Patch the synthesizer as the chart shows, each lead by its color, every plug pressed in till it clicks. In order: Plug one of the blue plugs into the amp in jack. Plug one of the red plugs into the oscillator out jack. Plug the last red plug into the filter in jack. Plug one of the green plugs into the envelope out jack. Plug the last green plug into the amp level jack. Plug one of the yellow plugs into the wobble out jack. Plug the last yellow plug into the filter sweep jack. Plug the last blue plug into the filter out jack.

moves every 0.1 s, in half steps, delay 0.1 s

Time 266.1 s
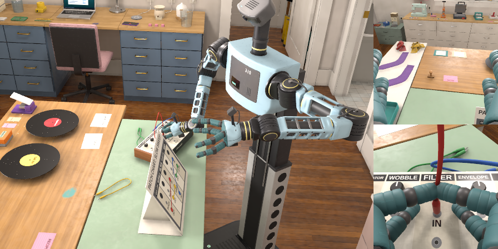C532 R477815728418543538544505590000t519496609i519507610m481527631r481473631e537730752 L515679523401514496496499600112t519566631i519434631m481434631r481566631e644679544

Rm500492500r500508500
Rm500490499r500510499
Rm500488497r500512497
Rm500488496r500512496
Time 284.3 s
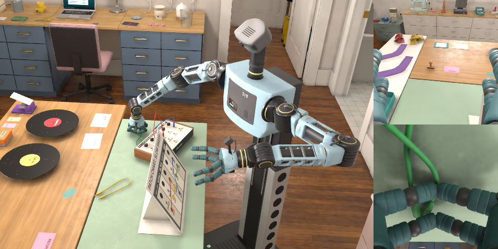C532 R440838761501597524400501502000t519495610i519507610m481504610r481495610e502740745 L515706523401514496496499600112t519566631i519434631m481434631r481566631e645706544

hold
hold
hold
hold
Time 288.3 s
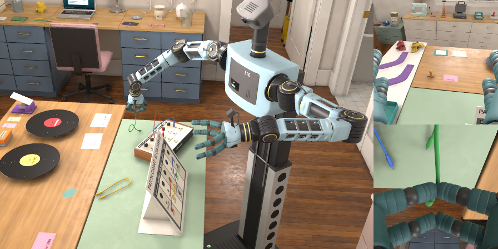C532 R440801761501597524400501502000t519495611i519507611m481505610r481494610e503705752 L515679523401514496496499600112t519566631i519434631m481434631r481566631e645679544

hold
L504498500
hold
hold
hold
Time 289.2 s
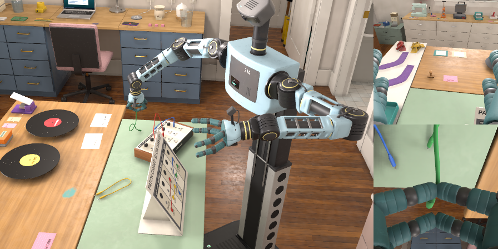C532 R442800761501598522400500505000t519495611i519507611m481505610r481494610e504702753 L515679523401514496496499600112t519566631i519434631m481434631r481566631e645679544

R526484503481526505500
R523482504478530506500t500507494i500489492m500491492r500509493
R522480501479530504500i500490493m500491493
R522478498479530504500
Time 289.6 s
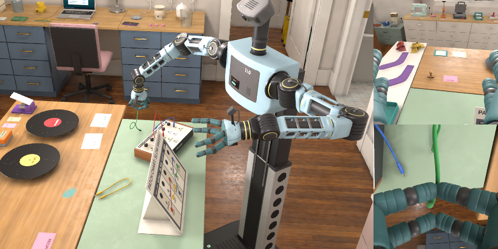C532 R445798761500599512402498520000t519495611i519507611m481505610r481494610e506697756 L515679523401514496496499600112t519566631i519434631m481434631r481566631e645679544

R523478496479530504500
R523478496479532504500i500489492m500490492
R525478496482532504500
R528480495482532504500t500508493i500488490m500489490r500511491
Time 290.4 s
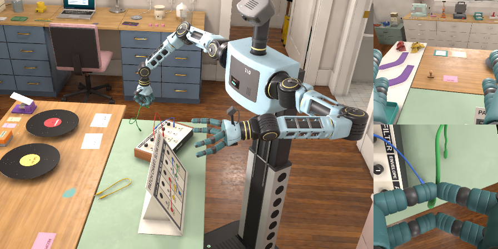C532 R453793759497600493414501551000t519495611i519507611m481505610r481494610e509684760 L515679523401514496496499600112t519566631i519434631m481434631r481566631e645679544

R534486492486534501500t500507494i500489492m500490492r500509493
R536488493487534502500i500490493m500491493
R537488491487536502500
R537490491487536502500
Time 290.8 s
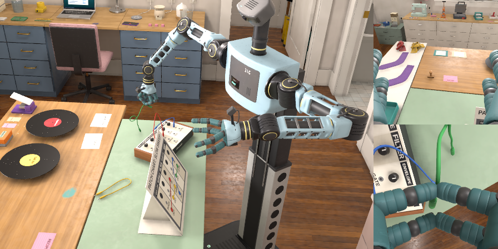C532 R458791757494599487425504566000t519495611i519507611m481505610r481494610e510678761 L515679523401514496496499600112t519566631i519434631m481434631r481566631e645679544

R537490491489536503500
R535490490491534504500
R535490487491534504500
R536492485492534507500
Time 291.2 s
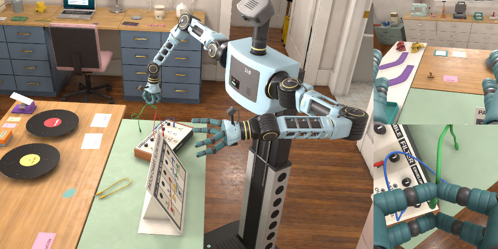C532 R463790755489598484438506578000t519495611i519507611m481505610r481494610e512672761 L515679523401514496496499600112t519566631i519434631m481434631r481566631e645679544

R536492484491536509500
R536494484492536510500
R537494482494534510500
R537496482495534513500
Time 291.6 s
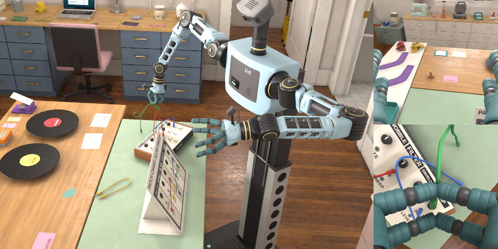C532 R468789753481597482454507588000t519495611i519507611m481505610r481494610e513667761 L515679523401514496496499600112t519566631i519434631m481434631r481566631e645679544

R540496481496532516500
R541496479497532519500
R542496478498528520500
R543498476499528522500
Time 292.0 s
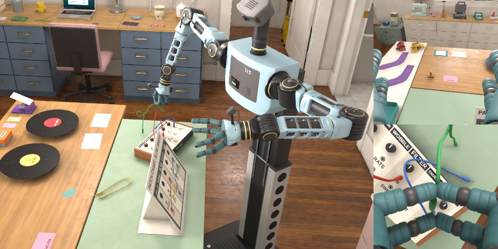C532 R473788750470594485469505595000t519495610i519507611m481505610r481494610e514663760 L515679523401514496496499600112t519566631i519434631m481434631r481566631e645679544

R543498476502526526500t500507495e490490490
R542498478503526527500
R542498478503524527500
R542500478503522527500
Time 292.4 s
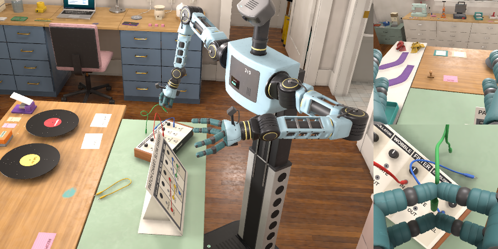C532 R479788746456589491481501598000t519495611i519507611m481505610r481494610e513662759 L515679523401514496496499600112t519566631i519434631m481434631r481566631e645679544

R544500479504522530500
R543502480504522530500t500507494i500489492m500490492
R541502479503522531500
R541504479501522530500t500508493i500488490m500489490r500511491
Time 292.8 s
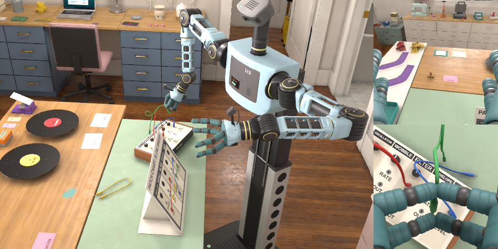C532 R484788743442582498493497600000t519495610i519507611m481505610r481494610e512667760 L515679523401514496496499600112t519566631i519434631m481434631r481566631e645679544

R541508479501520530500t500509492i500486489m500488489r500512490
R538512480501522530500t500510492i500485488m500486488r500514489
R536516481501522530500t500511490i500484486m500485486r500515487
R532520483501522530500t500512490i500483485m500484485r500516486
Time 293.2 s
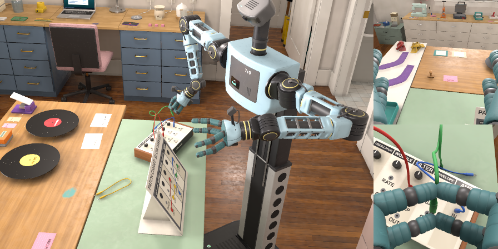C532 R489789740430572506505496600000t519496610i519507610m481504610r481495610e512678762 L515679523401514496496499600112t519566631i519434631m481434631r481566631e644679544

R526522487501520530500t500511490i500484486m500485486r500514487
R521524491501520530500t500512490i500483485m500484485r500516486
R516526493501520530500t500511491i500484487m500486487r500514488
R513528493501522530500t500509492i500486489m500487489r500512490
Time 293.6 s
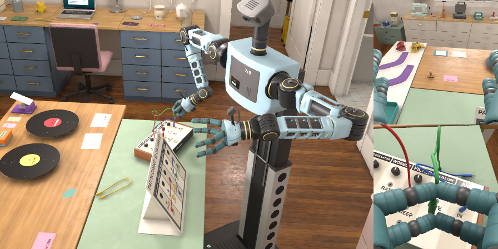C532 R492793738421560514516498599000t519496610i519507610m481504610r481495610e513692762 L515679523401514496496499600112t519566631i519434631m481434631r481566631e644679544

R514528492501522530500t500510491i500485487m500486487r500514488
R514528492503520531500t500510492i500485488m500487488r500513489
R514524492503518527500t500507495i500490493m500491493r500509494
R513518493502514522500t500508494i500489492m500490492r500510493
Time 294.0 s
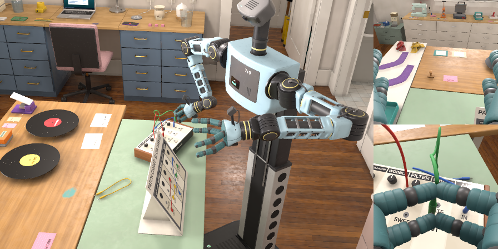C532 R494797737414546524527500596000t519496610i519507611m481505610r481495610e516706760 L515679523401514496496499600112t519566631i519434631m481434631r481566631e644679544

Rt500507495i500490493m500491493r500508494
R505506498501504507500
R503502499
hold
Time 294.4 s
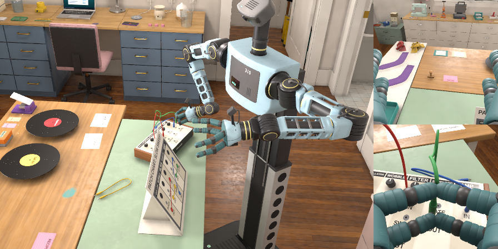C532 R495798737413541527530501595000t519495611i519507611m481505610r481494610e517711758 L515679523401514496496499600112t519566631i519434631m481434631r481566631e645679544

hold
R502500501500502500500
Rm500496501r500504501
Rm500501503r500500503
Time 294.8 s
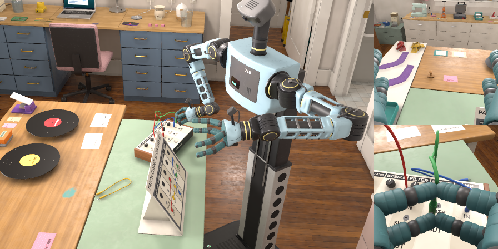C532 R495798737413541527531501595000t519495611i519507611m481505611r481494611e517711758 L515679523401514496496499600112t519566631i519434631m481434631r481566631e645679544

Rm500503503r500499503
Rm500503503r500498503
Rm500503503r500498503
Rm500502503r500498503
Rm500502503r500498503
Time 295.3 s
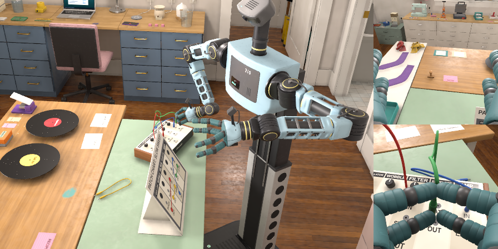C532 R495798737413541528531501595000t519495611i519507611m481509616r481491616e517711758 L515679523401514496496499600112t519566631i519434631m481434631r481566631e645679544

Rm500502503r500498503
Rm500502503r500497503
Rm500503503r500497503
Rm500503503r500497503
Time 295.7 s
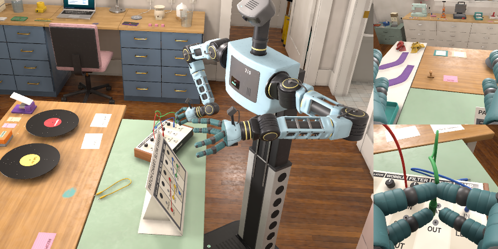C532 R495798737413541528531501595000t519495611i519507611m481512620r481489619e517711758 L515679523401514496496499600112t519566631i519434631m481434631r481566631e645679544

Rm500503503r500497503
Rm500503503r500497503
Rm500503503r500497503
Rm500503503r500497503
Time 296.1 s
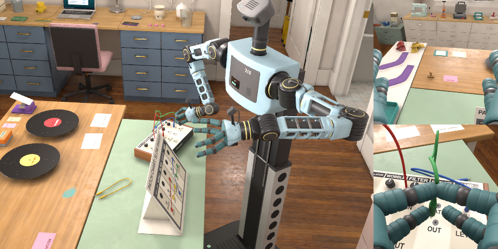C532 R495798737413541528531501595000t519495611i519507611m481516624r481484624e517711758 L515679523401514496496499600112t519566631i519434631m481434631r481566631e645679544

R499498502m500503503r500497503
R498492503m500504502r500497502
R492484507m500504502r500497502
R486472513m500504502r500496502
R481462517m500503502r500497502
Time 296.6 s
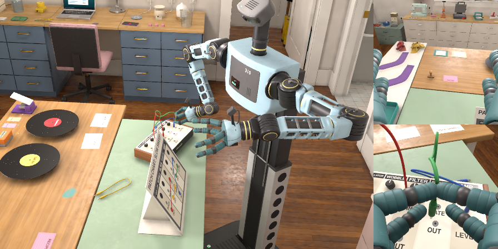C532 R494797737413541528531501595000t519495611i519507611m481520627r481481627e516709759 L515679523401514496496499600112t519566631i519434631m481434631r481566631e645679544

R477456521m500503502r500497502
R473456524m500503502r500497502
R468458525m500503502r500497502
R465462526m500503502r500497502
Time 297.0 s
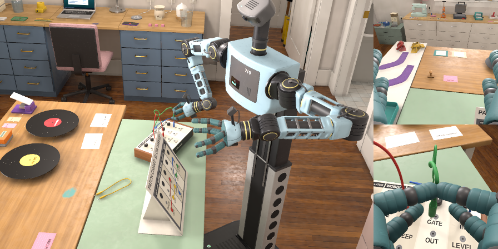C532 R490791740413541528531501595000t519495611i519507611m481524629r481477629e514701761 L515679523401514496496499600112t519566631i519434631m481434631r481566631e645679544

R462464527501500503500r500497501
R460466526r500498501
R466472525
R472478521
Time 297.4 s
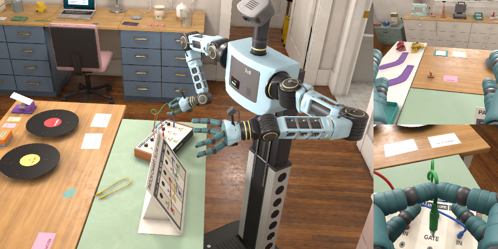C532 R484785744413541528531501595000t519495611i519507611m481527631r481474631e513694762 L515679523401514496496499600112t519566631i519434631m481434631r481566631e645679544

R485486515
R493492508
hold
hold
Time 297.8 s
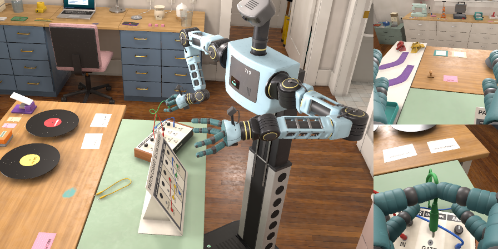C532 R481783746413541528531501595000t519495611i519507611m481527631r481473631e513691762 L515679523401514496496499600112t519566631i519434631m481434631r481566631e645679544

hold
R495492504
R491484509
R482474513
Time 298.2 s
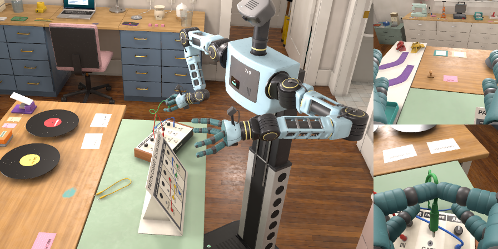C532 R481783746413540528531501595000t519495611i519507611m481527631r481473631e512690762 L515679523401514496496499600112t519566631i519434631m481434631r481566631e645679544

R475466516
R470460518
R470456518
R471456518
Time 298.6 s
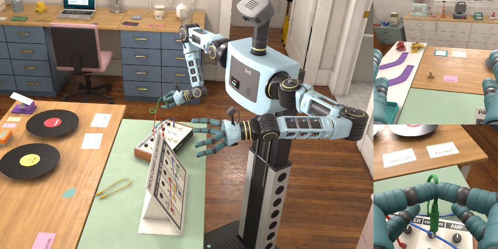C532 R477778749413541528531501595000t519495611i519507611m481527631r481473631e512683762 L515679523401514496496499600112t519566631i519434631m481434631r481566631e645679544

R471456518
R475460516
R480468512
R489478508t500506495
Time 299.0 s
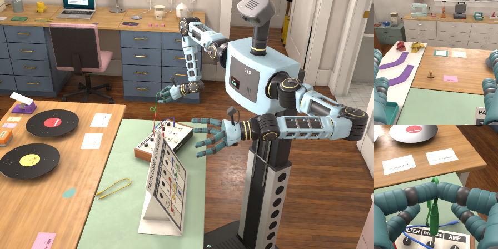C532 R473771751413541528531501595000t519496610i519507611m481527631r481473631e512675762 L515679523401514496496499600112t519566631i519434631m481434631r481566631e645679544

hold
hold
hold
hold
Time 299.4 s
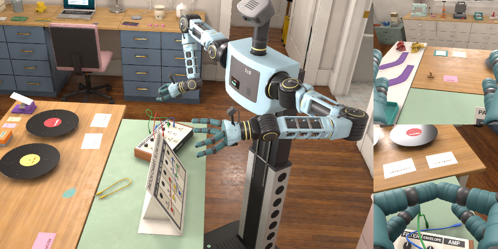C532 R471769752413540528531501595000t519496610i519507611m481527631r481473631e512673761 L515679523401514496496499600112t519566631i519434631m481434631r481566631e645679544

hold
hold
hold
hold
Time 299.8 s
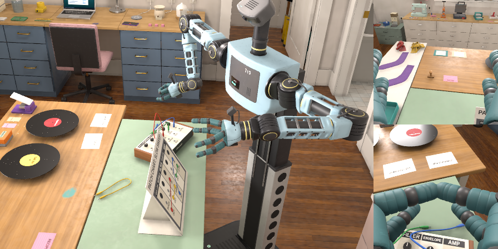C532 R471769752413540528531501595000t519496610i519507611m481527631r481473631e512673761 L515679523401514496496499600112t519566631i519434631m481434631r481566631e645679544

hold
hold
hold
hold
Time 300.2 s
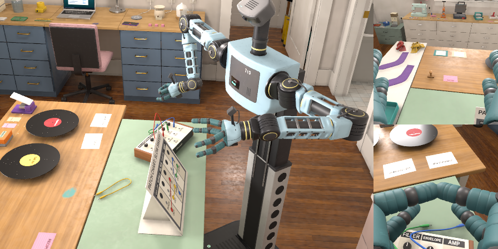C532 R471769752413540528531501595000t519496610i519507611m481527631r481473631e512673761 L515679523401514496496499600112t519566631i519434631m481434631r481566631e645679544

hold
hold
hold
hold
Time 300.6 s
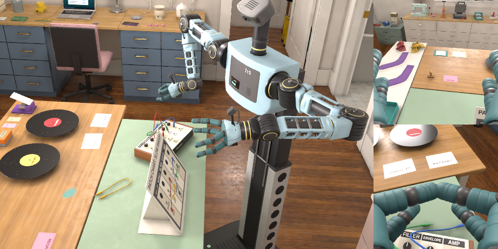C532 R471769752413540528531501595000t519496610i519507611m481527631r481473631e512673761 L515679523401514496496499600112t519566631i519434631m481434631r481566631e645679544

hold
hold
hold
hold
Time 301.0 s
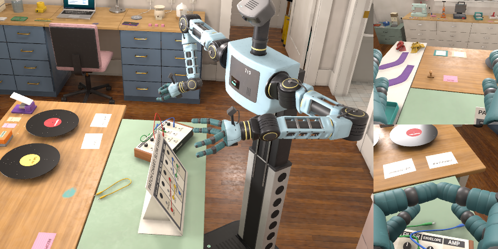C532 R471769752413540528531501595000t519496610i519507611m481527631r481473631e512673761 L515679523401514496496499600112t519566631i519434631m481434631r481566631e645679544

hold
hold
hold
hold
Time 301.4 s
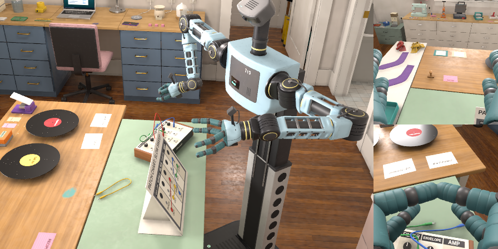C532 R471769752413540528531501595000t519496610i519507611m481527631r481473631e512673761 L515679523401514496496499600112t519566631i519434631m481434631r481566631e645679544

hold
hold
hold
hold
hold
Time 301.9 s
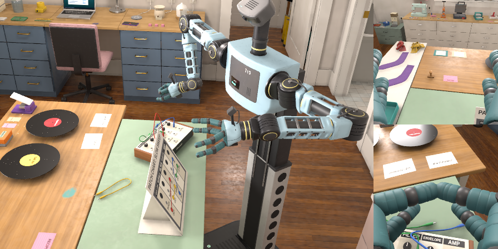C532 R471769752413540528531501595000t519496610i519507611m481527631r481473631e512673761 L515679523401514496496499600112t519566631i519434631m481434631r481566631e645679544

R497506498496496495500t500502497i500495495m500498497r500502497
R488514493492492489500t500486499i500513498m500493478r500507478
R472524489487486482500t500487499i500513499
R460532485484482475500t500488500
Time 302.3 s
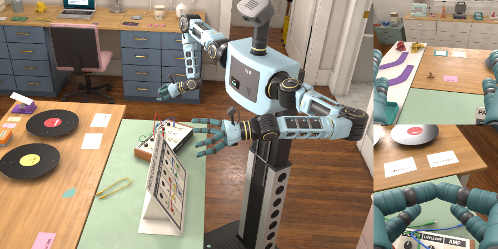C532 R470771751413543525529502596006t519489609i519511609m481522621r481478620e512672761 L515679523401514496496499600112t519566631i519434631m481434631r481566631e645679544

R453536481482478471500t500494500r500501493
R454536479479478468500
R459536475478478465500
R461534471478478465500
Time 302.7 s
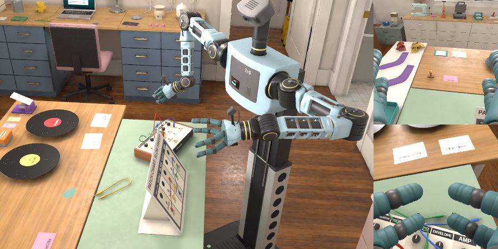C532 R464777748419557511519508598023t519480609i519519609m481520609r481480609e512669761 L515679523401514496496499600112t519566631i519434631m481434631r481566631e645679544

R464532466478478465500
R468532464480478466500
R470532463480476466500
R474534460482474467500
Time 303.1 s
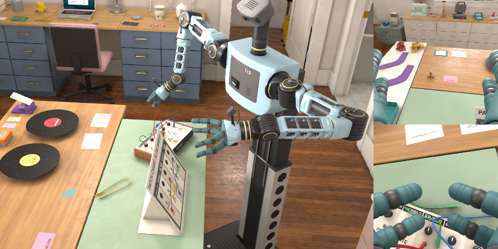C532 R458782742430571496510516598023t519480609i519520609m481520609r481481609e512668760 L515679523401514496496499600112t519566631i519434631m481434631r481566631e645679544

R476534461484474466500
R478534465486472467500
R482532467488470468500
R485530469490468472500
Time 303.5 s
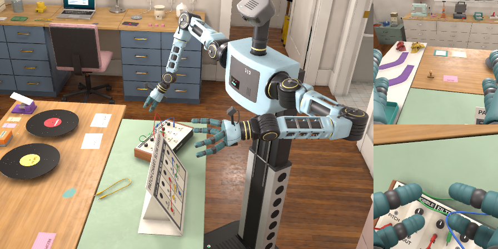C532 R455788736445581481500523597023t519480609i519520609m481520609r481481609e511673761 L515679523401514496496499600112t519566631i519434631m481434631r481566631e645679544

R487528470494464474500
R490524469496462477500
R490520469499460481500
R491518470502458485500
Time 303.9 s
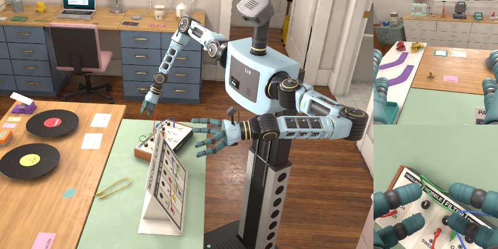C532 R453793731462587469486527595023t519480609i519520609m481520609r481481609e511680762 L515679523401514496496499600112t519566631i519434631m481434631r481566631e645679544

R492516473504458489500
R494516478506456490500
R496516482509458491500
R497516485511458492500
